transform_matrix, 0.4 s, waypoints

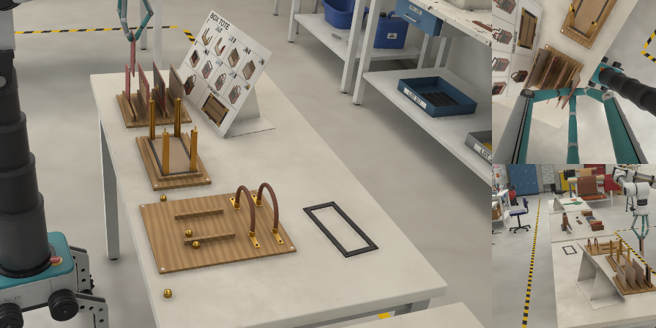R 387 18 267, 0 0 -100, -99 15 0, 2, tips 0 -14 198, 4 -1 199, -4 -1 199. Base. Camera -88 -1647 909, 41 75 -53, 90 -43 8
matrix: -0.152 -0.988 -0.002 0.387 -0.988 0.152 0.004 0.018 -0.004 0.003 -1.000 0.267; gripper: 0.002; thumb: 0.000 -0.014 0.198; index: 0.004 -0.001 0.199; middle: -0.004 -0.001 0.199
base: 0.000 0.000 0.000

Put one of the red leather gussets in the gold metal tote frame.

matrix: -0.440 -0.898 -0.006 0.396 -0.898 0.440 0.000 -0.020 0.003 0.005 -1.000 0.285; gripper: 0.022; thumb: 0.000 0.000 0.193; index: -0.022 -0.013 0.187; middle: 0.022 -0.013 0.186
